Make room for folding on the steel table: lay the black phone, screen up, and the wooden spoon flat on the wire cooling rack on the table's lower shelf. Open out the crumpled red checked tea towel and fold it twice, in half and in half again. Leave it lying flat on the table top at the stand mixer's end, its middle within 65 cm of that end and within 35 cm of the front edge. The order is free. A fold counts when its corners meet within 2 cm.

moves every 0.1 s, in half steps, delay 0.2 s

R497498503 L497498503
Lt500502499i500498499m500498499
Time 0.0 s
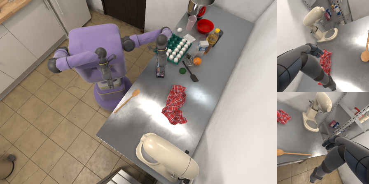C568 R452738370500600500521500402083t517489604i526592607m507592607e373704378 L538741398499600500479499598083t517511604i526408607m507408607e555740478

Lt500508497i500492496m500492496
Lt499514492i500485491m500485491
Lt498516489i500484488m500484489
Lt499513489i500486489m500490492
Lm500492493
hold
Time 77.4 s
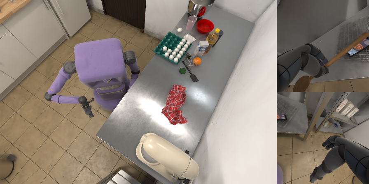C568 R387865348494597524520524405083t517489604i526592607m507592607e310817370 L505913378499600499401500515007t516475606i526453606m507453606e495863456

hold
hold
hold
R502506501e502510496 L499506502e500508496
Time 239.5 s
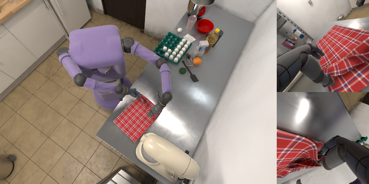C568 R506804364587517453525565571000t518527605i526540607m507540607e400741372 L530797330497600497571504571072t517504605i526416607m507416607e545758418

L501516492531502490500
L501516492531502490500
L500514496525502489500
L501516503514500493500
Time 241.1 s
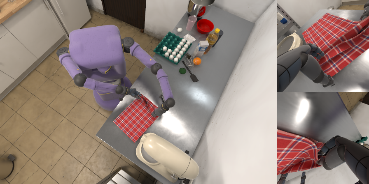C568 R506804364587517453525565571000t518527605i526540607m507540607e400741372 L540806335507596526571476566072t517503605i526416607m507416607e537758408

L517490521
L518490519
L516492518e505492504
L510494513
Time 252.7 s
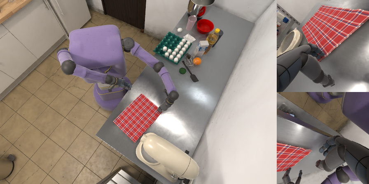C568 R484792379588522458514572568024t517520606i526560606m507560606e390712380 L553808344517597516568476569072t517504605i526417606m507417606e542775418

L497466503
L495454502
L492452503497498501500m500501500
L484462511490496507500m500501500
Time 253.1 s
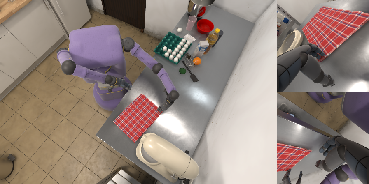C568 R484792379588522458514572568024t517520606i526560606m507560606e390712380 L553804344517597517568476569072t517504605i526416607m507416607e542774417

L479474517482494512500
L472488523477492516500
L469496525474492519500
L468500527471492520500
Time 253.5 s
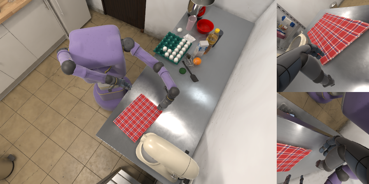C568 R484792379588522459514572568024t517520606i526560606m507560606e390712380 L550798346511599508567486573072t517504605i526416607m507416607e545778425

L466500527472490518500
L467500525474490519500
L467500525474492519500
L469502525474492519500
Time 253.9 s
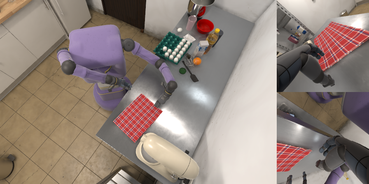C568 R484792379588522459514572568024t517520606i526560606m507560606e390712380 L542798351497599488562511578072t517504605i526416607m507416607e549786440

L466502527473492521500
L466502527471492520500
L466502527472490518500
L466502527474490519500
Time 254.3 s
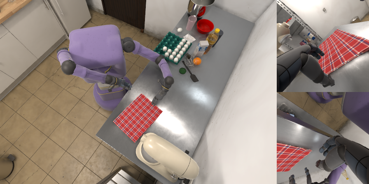C568 R484792379588522459514572568024t517520606i526560606m507560606e390712380 L536799356484593468553535577072t517504605i526416607m507416607e548794455

L466502527474492519500
L465504524474492519500
L499498502500500500500
hold
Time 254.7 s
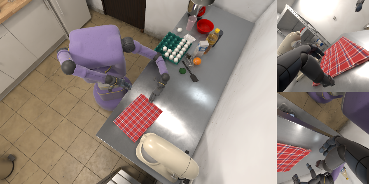C568 R483792379588522458514572568024t517520606i526560606m507560606e390712380 L530799360476585453544553573072t517504605i526416607m507416607e545800463

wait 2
L497500503
L499498502500500500500
Le506490501
Le511484505
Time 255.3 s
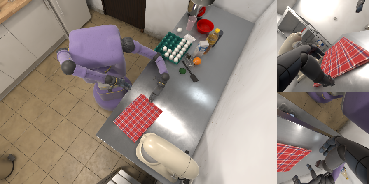C568 R484792379588522459514572568024t517520606i526560606m507560606e390712380 L530798360477585452544553572072t517504605i526416607m507416607e545800463

Le511482505
hold
L497496503
hold
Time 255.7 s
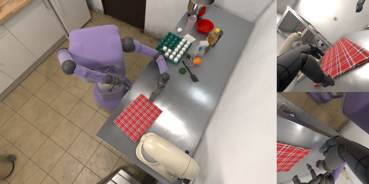C568 R484792379588522458514572568024t517520606i526560606m507560606e390712380 L530798360477584452544553572072t517504605i526416607m507416607e547797465

hold
hold
Le513478506
Le527452514
L499496502e530438516
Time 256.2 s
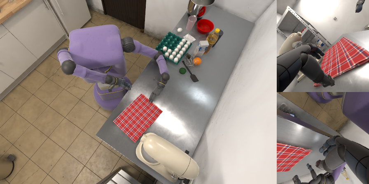C568 R484792379588522458514572568024t517520606i526560606m507560606e390712380 L530798360476584452544553572072t517504605i526416607m507416607e548795466

L499496502e527436512
L501496503e523440508
Le519442506
Le516444503
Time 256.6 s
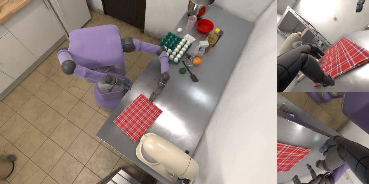C568 R484792379588522458514572568024t517520606i526560606m507560606e390712380 L530798360476585452544553572072t517504605i526416607m507416607e554782469

L498496504499500497500e513450501
Le509460500
L498496504e507464494
Le504474495
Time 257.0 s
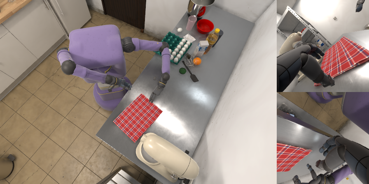C568 R484792379588522458514572568024t517520606i526560606m507560606e390712380 L530798360477585452545553572072t517504605i526416607m507416607e557770469

L501496503500498500500
hold
hold
hold
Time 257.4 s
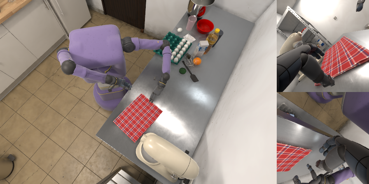C568 R484792379588522458514572568024t517520606i526560606m507560606e390712380 L531798360477585452544553572072t517504605i526416607m507416607e557766469

hold
R497490503 L496490505
R498480504e495492498 L496480505e497502501
R498468504e493482497 L497466503e493502501
R497458503e493474497 L498456504498500499500e491500500
R497450503e491466500 L498448505e491498500
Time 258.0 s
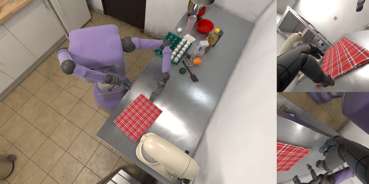C568 R484789380588522459514572568024t517520606i526560606m507560606e389710380 L530795360477585452544553572072t517504605i526416607m507416607e557765470

R497444503e490464502 L496446505e490496498
R497446501498500499500e490464502 L497448501e491490496
R497452501e495468502 L497452501e492488494
R499456502e495470502 L497456503e492488494
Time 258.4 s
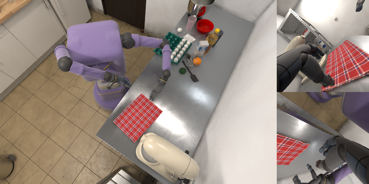C568 R484778380588522458514572568024t517520606i526560606m507560606e387701381 L530784360477584451544553572072t517504605i526416607m507416607e555762470

R499458502e497470503 L497458503e492486494
R497462501e497472501 L497460503e492484494
R496464500e497472501 L497462501e492484494
R497462503e497472501 L497462501e490484493
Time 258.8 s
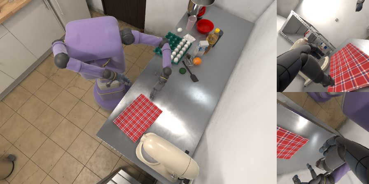C568 R484769380588521458514573567024t517520606i526560606m507560606e386694382 L530776360477584451544553572072t517504605i526416607m507416607e553758470

R497456503e497468501 L497456503e490480493
R497454501e497466501 L497456503e490478493
R497454501e497466501 L497456503501500503500e491478491
R497458501e499468502 L497456501e491478491
